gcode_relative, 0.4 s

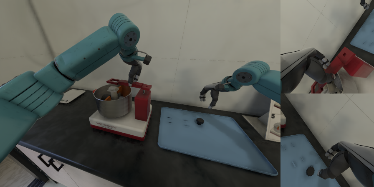R 611 -358 163, 0 0 -100, 100 2 0, 53, tips 16 13 125, 21 81 126, 5 80 125. L 612 36 282, 9 21 -97, -93 35 -1, 26, tips 15 -22 124, 20 -63 125, 4 -63 126. Base. Head 0 29. Camera 194 0 454, 87 0 -49, 0 -100 0

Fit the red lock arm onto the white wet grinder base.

T2 G91 G1 X9.9 Y10.3 Z-5.7 A-0.4 B0.6 C3.8 S11.5
T2 M100 (index) -0.1 1.5 -0.1
